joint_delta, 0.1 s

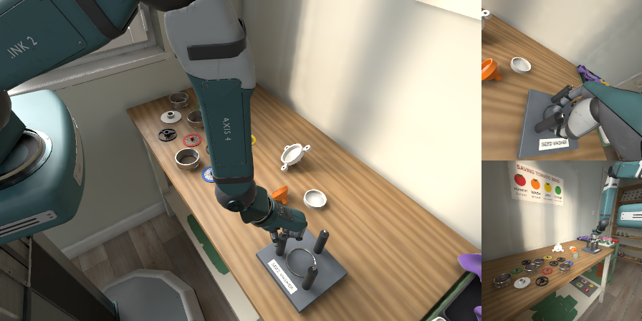R joints 24 56 120 -34 0, 499 -181 105, 0 0 -100, 91 -41 0, 8, tips 4 30 124, 26 62 125, 7 45 69. Torso joints 823. Camera 259 -436 718, 30 62 -72, 90 -43 0

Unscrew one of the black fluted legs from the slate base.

R500500500500500507t512496500i488504500m500500499
